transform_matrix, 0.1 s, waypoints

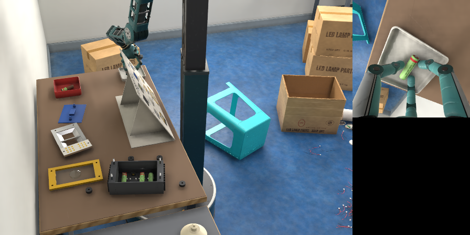R 193 -321 21, 0 0 -100, 98 22 0, 36, tips 0 -26 152, 23 13 152, -23 13 152. Base. Camera 59 1643 1117, -5 -81 -58, -100 6 0
matrix: -0.219 0.976 0.003 0.193 0.976 0.219 0.001 -0.321 0.000 0.003 -1.000 0.021; gripper: 0.036; thumb: 0.000 -0.026 0.152; index: 0.023 0.013 0.152; middle: -0.023 0.013 0.152
base: 0.000 0.000 0.000

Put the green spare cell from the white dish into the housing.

matrix: -0.219 0.976 0.003 0.193 0.976 0.219 -0.001 -0.321 -0.001 0.003 -1.000 0.021
